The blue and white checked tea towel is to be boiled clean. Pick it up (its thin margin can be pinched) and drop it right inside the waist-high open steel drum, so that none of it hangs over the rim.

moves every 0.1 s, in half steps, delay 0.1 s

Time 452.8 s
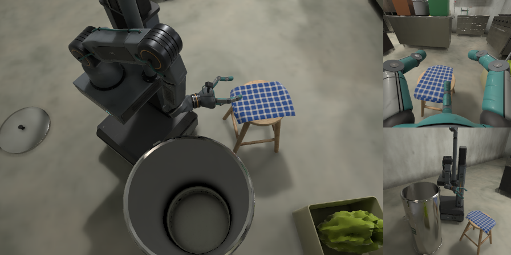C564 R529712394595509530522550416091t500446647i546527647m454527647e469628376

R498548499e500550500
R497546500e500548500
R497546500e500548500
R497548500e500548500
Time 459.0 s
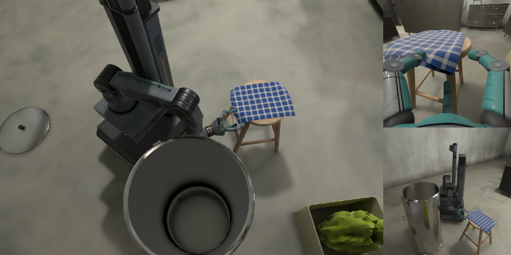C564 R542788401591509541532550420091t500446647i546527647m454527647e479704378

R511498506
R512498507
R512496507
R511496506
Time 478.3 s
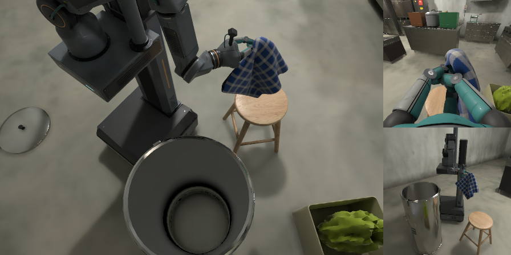C564 R546651401591509541531550419026t500508642i474484623m525500631e468568385

R495450491
R495448488498502499500
R494446485498502499500
R496446483500504500500i502502504
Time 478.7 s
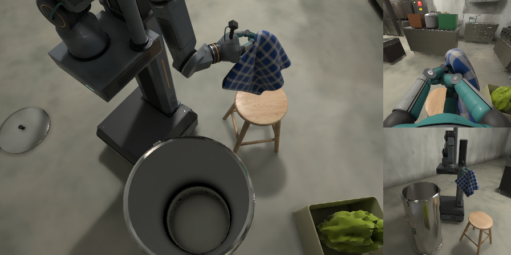C564 R545643399591509540530550419026t500507642i473484623m525500631e463561386

R497446482500504500500
R495448478500504500500
R493448474500504500500i502502502
R493448471500506500500
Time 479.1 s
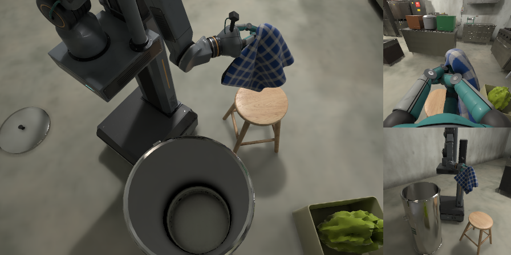C564 R545634396592510538529550418026t500508641i474484624m525500630e458555386

R493448468500506500500
R492450465498508499500i502502503
R491452461498508499500i502502504
R489452457500508500500
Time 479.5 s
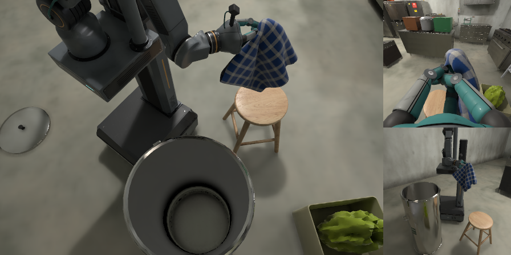C564 R544625390593510534525550417027t500508641i474484623m525500630e452549386

R487452456501508498500
R488454451500510500500
R488454449500510500500
R487456443500512500500
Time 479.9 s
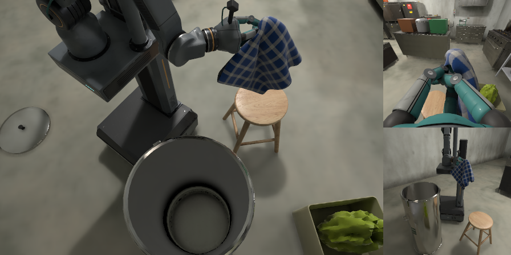C564 R543618382595509529521550416026t500508642i473485624m525500630e446545386

R484456440500512500500
R481460438498512499500
R477462434498512499500
R475466430500514500500i502502503
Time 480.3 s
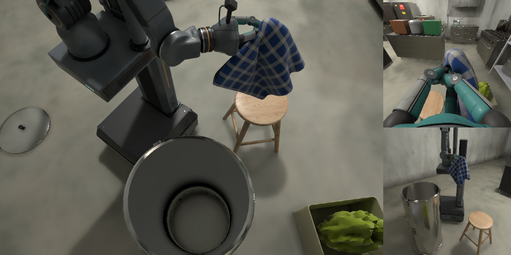C564 R541611371597509523515550415027t500508641i473484624m525499630e440541384

R473466429500514500500
R473466429500516500500
R472472430500516500500
R470474429500516500500
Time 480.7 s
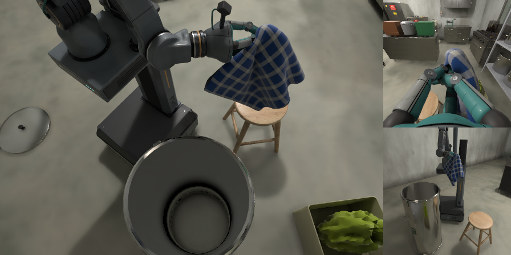C564 R536605358598510515508550414027t500508641i473484624m525499630e435539382

R467474426500516500500
R465476422498516499500
R464476421498516499500
R461480421500516500500
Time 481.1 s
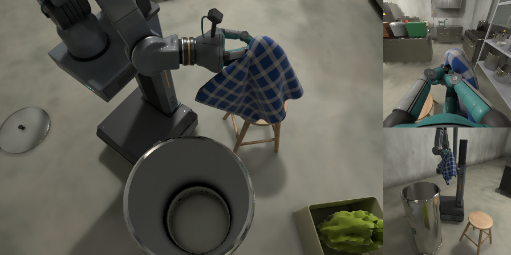C564 R531602345599509505500550413027t500508641i473484623m525499630e430538380

R457484423500518500500
R451488424500518500500
R450488422500518500500
R449490424500516500500
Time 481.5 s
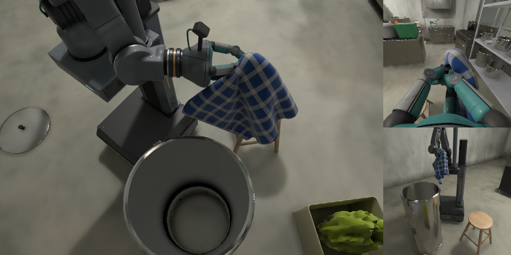C564 R524599331599509495491550414027t500509641i473484623m526499630e426537377

R449492427498516499500
R449492430498516499500
R449492432500516500500
R450490435500516500500
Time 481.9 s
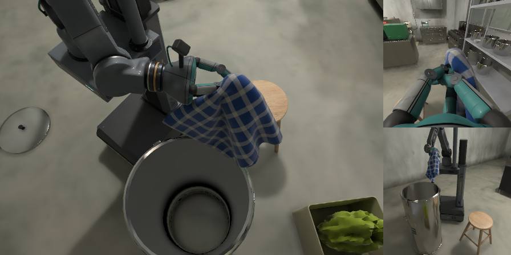C564 R516598318599509486483550415028t500509641i473484623m526499630e422538374

R450492441500514500500
R452494445500514500500m501485493
R451496449500512500500
R454498455500512500500
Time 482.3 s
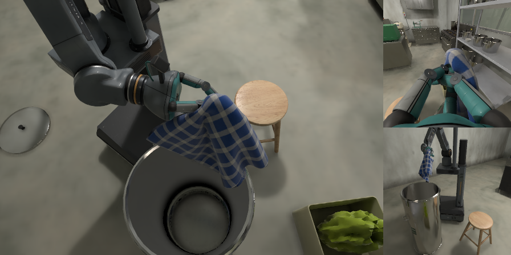C564 R507597307597509478476550417028t500509641i473484623m526499630e418538371

R459498461500512500500
R463498467500510500500
R466498472500508500500
R469498475500508500500
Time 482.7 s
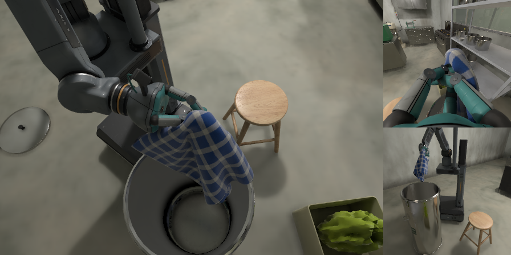C564 R501597300596509472471550419028t500509641i473484623m526499630e415538370

R472498480
R482498488t500514489
R489498494498502499500
R497498500
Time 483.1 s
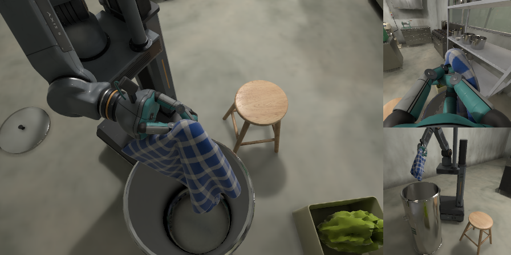C564 R497597296595509469469550419028t500509641i473484623m526499630e414538369

hold
hold
Rt500514488
hold
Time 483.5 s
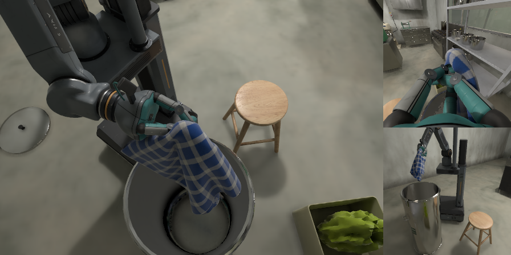C564 R497597296595509469469550419028t500509641i473484623m526499630e414538369

hold
hold
Ri503502504
hold
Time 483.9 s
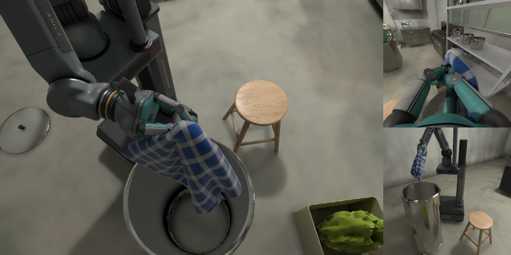C564 R497597296595509469469550419028t500508641i473484623m526499630e414538369

hold
hold
hold
Rt500514489
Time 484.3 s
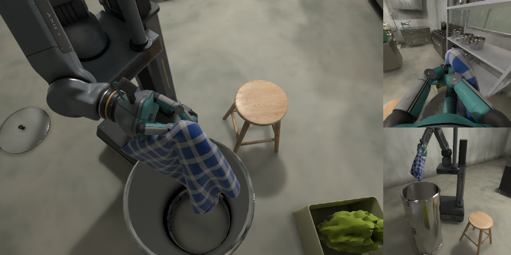C564 R497597296595509469469550419028t500509640i473484623m526499630e414538369

hold
hold
hold
hold
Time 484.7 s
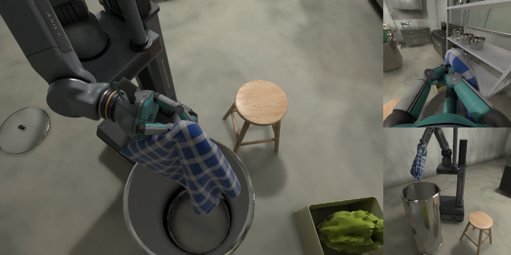C564 R497597296595509469469550419028t500509641i473484623m526499630e414538369

hold
hold
hold
hold
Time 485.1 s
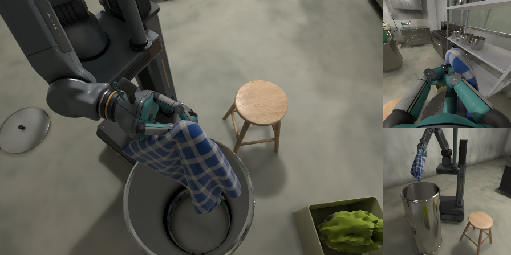C564 R497597296595509469469550419028t500509641i473484623m526499630e414538369

hold
hold
hold
hold
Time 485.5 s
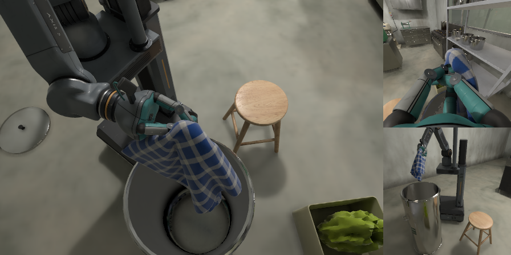C564 R497597296595509469469550419028t500509640i473484623m526499630e414538369

hold
hold
hold
hold
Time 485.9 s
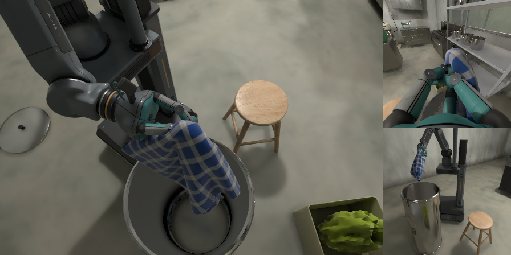C564 R497597296595509469469550419028t500509641i473484623m526499630e414538369

hold
hold
hold
hold
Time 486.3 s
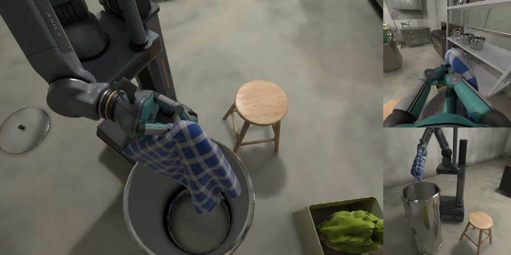C564 R497597296595509469469550419028t500509641i472484623m526499630e414538369

hold
hold
hold
hold
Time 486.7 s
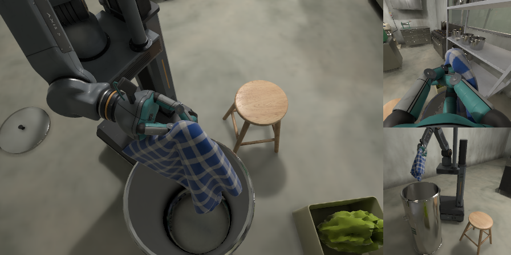C564 R497597296595509469469550419028t500509641i472484623m526498630e414538369

hold
hold
hold
hold
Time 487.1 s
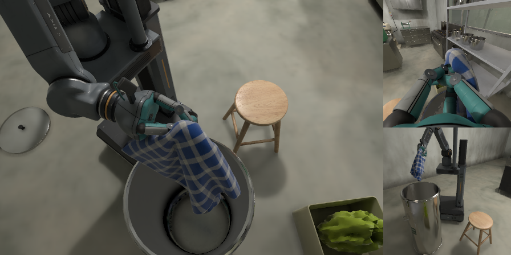C564 R497597296595509469469550419028t500509640i473484623m526498630e414538369

hold
R499500502501500506500
R497502500502500510500
R497504500504500514500
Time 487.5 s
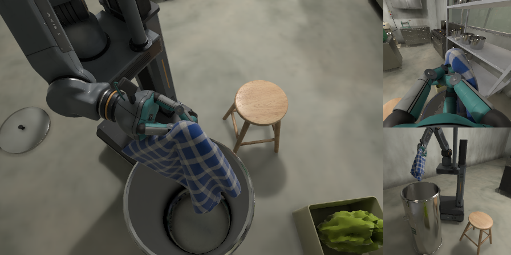C564 R497598296594511469467550420028t500509641i472484623m526499630e414538369

R497508500506500515500
R497510500506500518500
R498512499506500521500
R498514499508500525500
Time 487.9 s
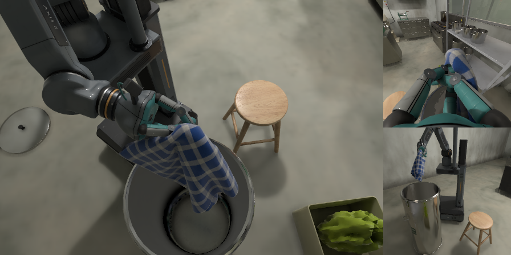C564 R496600296593522469463549421028t500509641i472484623m526498630e413536371

R498514499510500526500
R498514499508500528500
R498514499508500528500
R498514499508500528500
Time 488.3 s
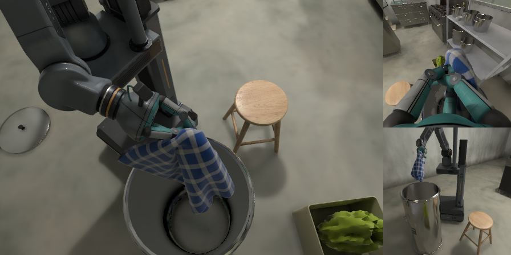C564 R496603296588538471455547424028t500509640i472484623m526498630e414535373

R500516497510500529500
R498516496510500529500
R498516496509500530500
R498516496509500530500t500512490i506503506m499487496
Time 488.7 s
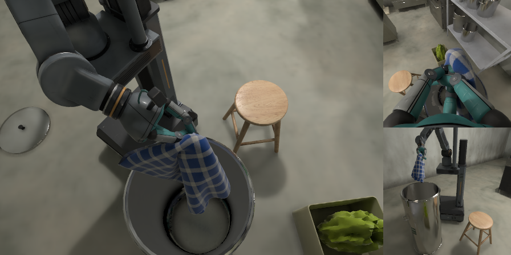C564 R496607295580554474448543426029t500509641i472484623m526498630e415536373

R500516497509502530500i505503505m500487495
R501518496510502529500t500514488i504502504m501486493
R501516496510502529500t500512490i506504507m499487496
R501518496510500529500t500511491i507504509m498488497
